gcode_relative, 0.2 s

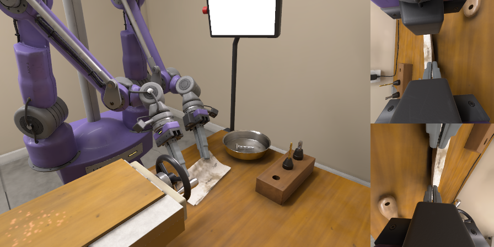R 367 30 36, 69 -16 -71, 73 14 67, 2. L 348 133 36, 67 -38 -64, -73 -14 -67, 2. Camera 749 -278 420, -69 59 -43, 67 74 -6

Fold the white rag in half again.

T1 G91 G1 X-10.8 Y-1.3 Z-11.4 A0.0 B-0.2 C0.1 S15.1
T2 G91 G1 X-10.9 Y-1.5 Z-10.0 A0.2 B0.3 C0.1 S15.1
